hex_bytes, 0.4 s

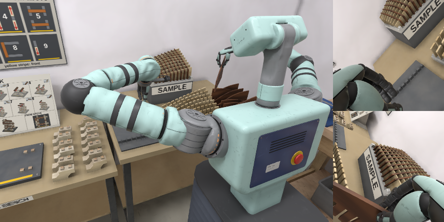R 328 383 1143, -3 100 3, -89 -4 46, 2, tips 12 31 105, 19 45 106, 4 47 105. L -82 437 814, 0 100 1, 40 1 -92, 12, tips 13 -27 105, 18 -51 105, 3 -52 105. Base. Camera 658, 2 52 85, 100 -4 0

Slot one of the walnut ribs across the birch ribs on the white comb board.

9D48417E27F5821522FFF800800800800800800800800800800800800800800800D97800800800800800800800800800800800800
